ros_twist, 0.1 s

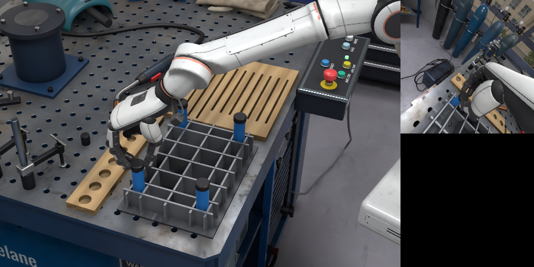R 625 476 141, 0 -1 -100, 86 51 -1, 24, tips 21 41 177, 34 87 178, 9 85 178, -14 61 80, -31 59 72. Base. Camera -189 1246 1129, 49 -60 -63, -78 -63 0

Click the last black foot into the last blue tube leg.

twist: {linear: {x: 0.001, y: 0.000, z: -0.029}, angular: {x: 0.00, y: 0.00, z: 0.00}}
gripper: {position: 0.009}
thumb: {thumb_x: 0.000, thumb_y: 0.000, thumb_z: 0.000}
index: {index_x: 0.000, index_y: 0.000, index_z: 0.000}
middle: {middle_x: 0.000, middle_y: 0.000, middle_z: 0.000}
ring: {ring_x: 0.000, ring_y: 0.000, ring_z: 0.000}
little: {little_x: 0.000, little_y: 0.000, little_z: 0.000}
cmd_vel: {linear: {x: 0.000, y: 0.000}, angular: {z: 0.00}}
